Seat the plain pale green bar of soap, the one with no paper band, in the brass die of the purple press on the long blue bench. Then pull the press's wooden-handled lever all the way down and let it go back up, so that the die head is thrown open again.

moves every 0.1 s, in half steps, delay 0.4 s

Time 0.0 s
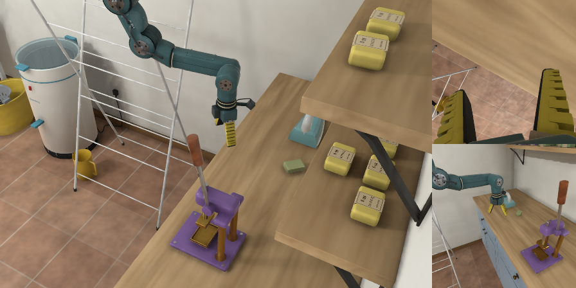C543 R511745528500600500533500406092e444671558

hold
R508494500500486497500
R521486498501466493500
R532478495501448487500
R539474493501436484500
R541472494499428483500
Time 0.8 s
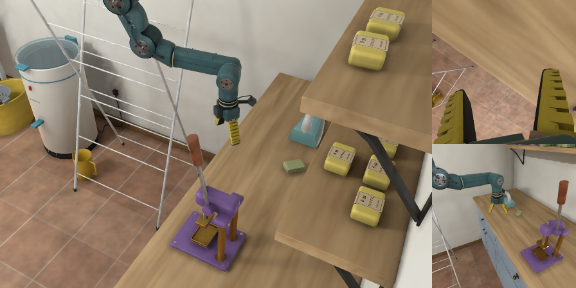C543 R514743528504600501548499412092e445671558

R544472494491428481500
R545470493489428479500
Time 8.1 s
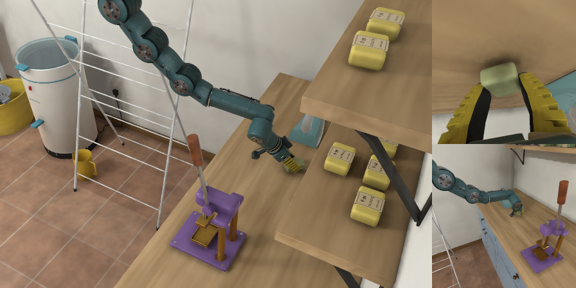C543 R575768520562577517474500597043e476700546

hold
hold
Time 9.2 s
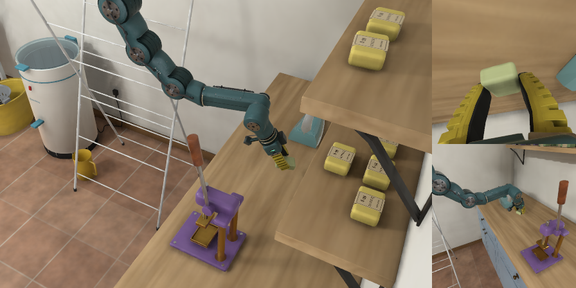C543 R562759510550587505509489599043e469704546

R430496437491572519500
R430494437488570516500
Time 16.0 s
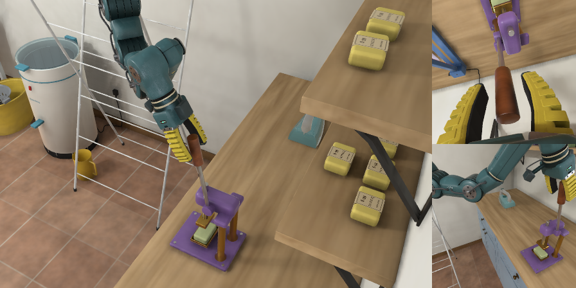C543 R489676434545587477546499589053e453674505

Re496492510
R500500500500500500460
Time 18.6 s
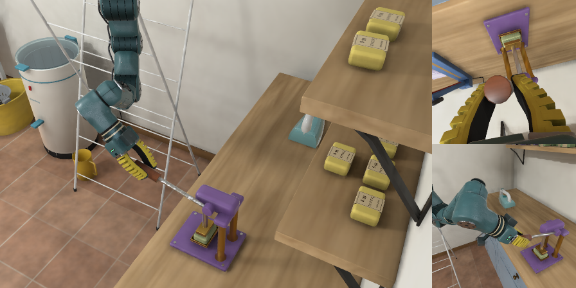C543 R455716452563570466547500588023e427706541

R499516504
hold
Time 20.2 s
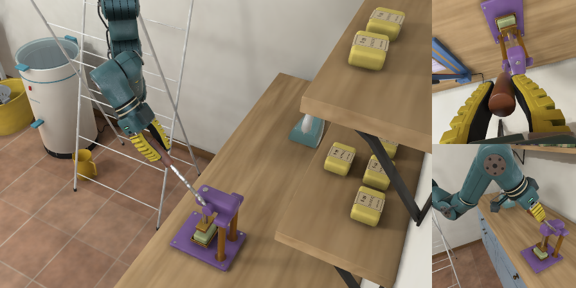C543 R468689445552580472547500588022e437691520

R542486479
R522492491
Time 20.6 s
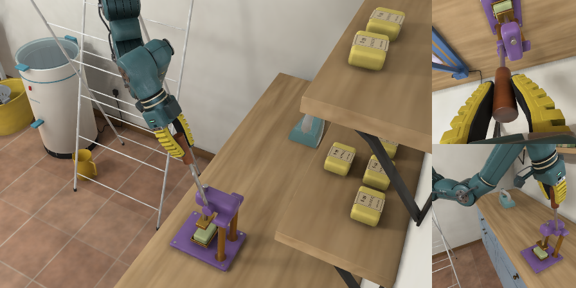C543 R484678437545586476547500588022e449677509

hold
R503498500499500499529
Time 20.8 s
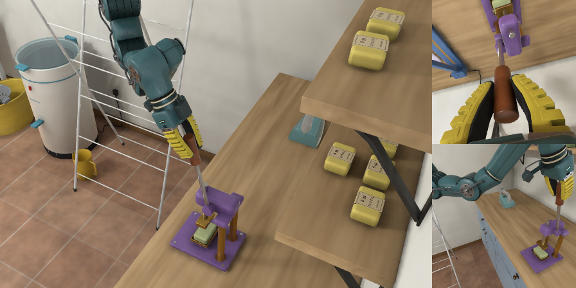C543 R488677435544587477547500588022e452673507

hold
hold
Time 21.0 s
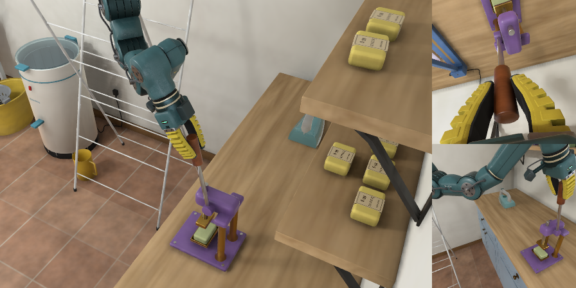C543 R489677434544587476547500588022e452673507

R497500500
hold
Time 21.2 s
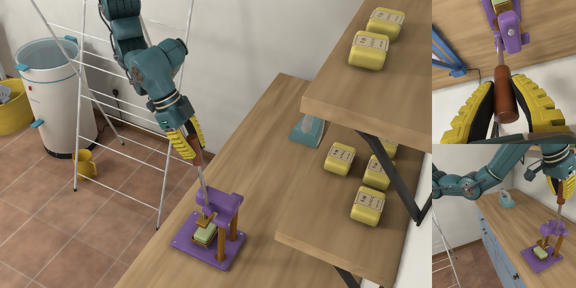C543 R489677434544587476547500588022e452673507

hold
R486504506501500499514
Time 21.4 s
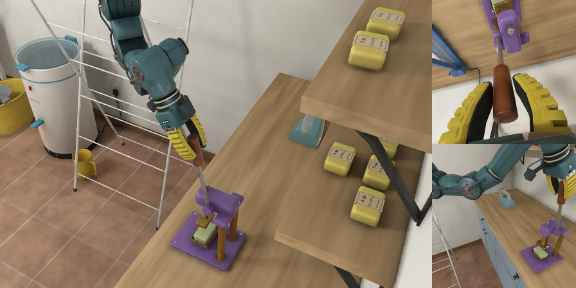C543 R490676434544586476547500588036e452672507

R464512518500500497500
R440522532497500494533
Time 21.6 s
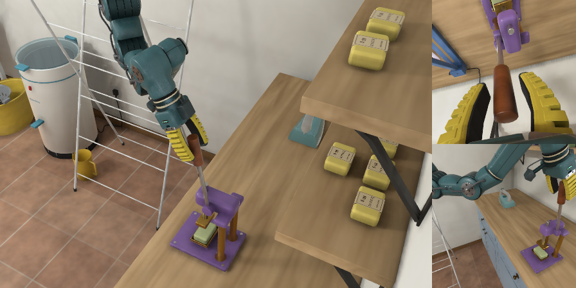C543 R489676434544586476547501588047e452673507

R425528539496500493500
R426524538497500494520
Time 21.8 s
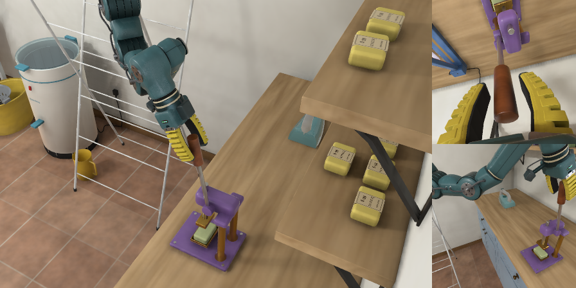C543 R489676434544586476547501588047e452673507

R444518530498498496500
R467512518500498497500
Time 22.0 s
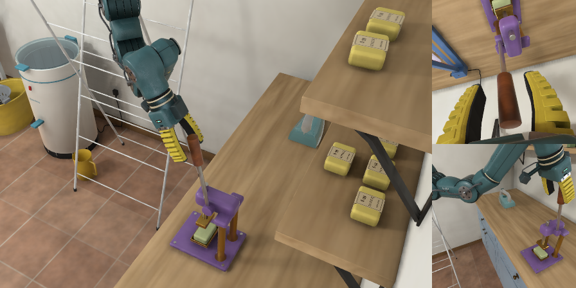C543 R484678437546585475547500588066e450675508

R485506508
hold
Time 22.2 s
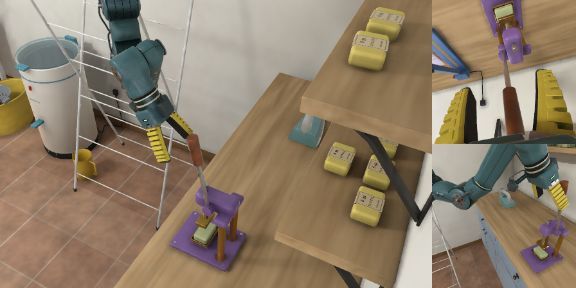C543 R476681441548584474548501588084e445681512

hold
hold
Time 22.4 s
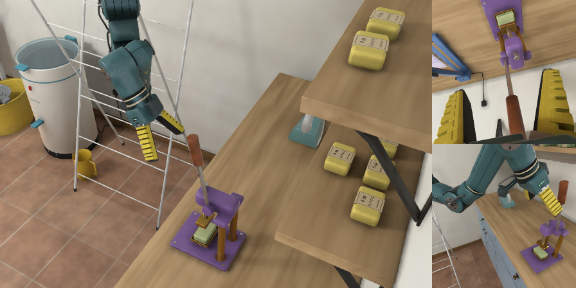C543 R471683444549583473547501588092e440684516

hold
hold
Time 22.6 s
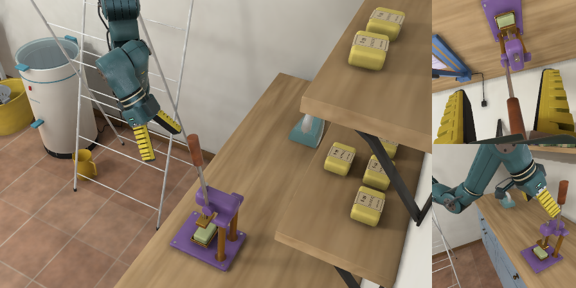C543 R469683445549583473547500588092e439685517

hold
hold
hold
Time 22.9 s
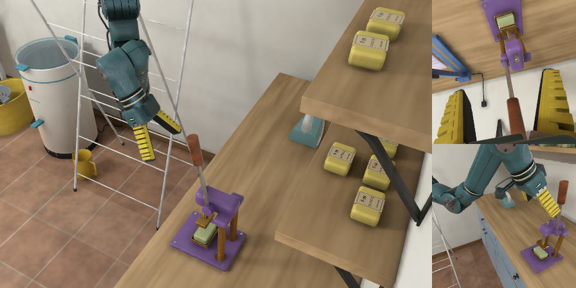C543 R469683445549583474547500588092e439685517

hold
hold
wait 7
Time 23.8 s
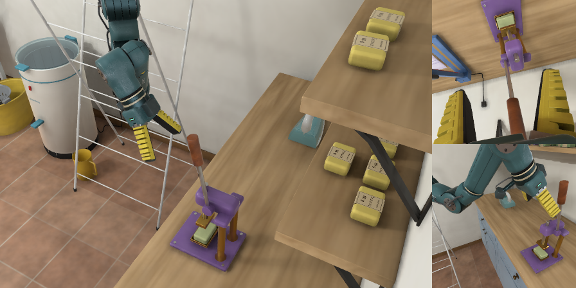C543 R469683445549583474547500588092e439685517

hold
hold
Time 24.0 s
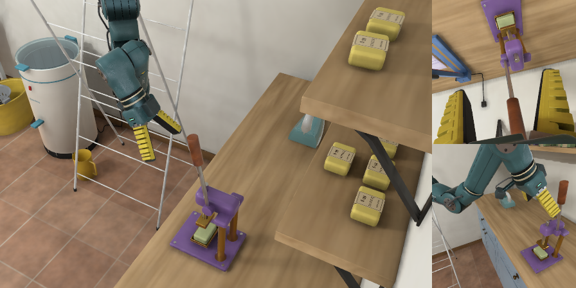C543 R469683445549583474547500588092e439685517

done
